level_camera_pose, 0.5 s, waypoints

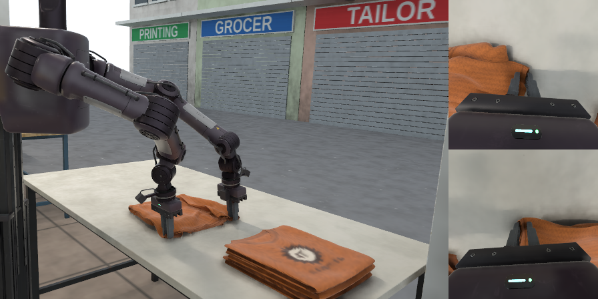R -161 508 1251, 7 99 8, -68 -1 74, 15. L 57 507 1443, 11 99 10, 67 0 -74, 15. Base. Camera 524, 1 18 98, 100 -5 0
R460627563507599508432499574015 L514627611511599510567500426015 B500500500

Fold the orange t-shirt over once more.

R459628563507600506432500573007 L513627612511599510567500426007
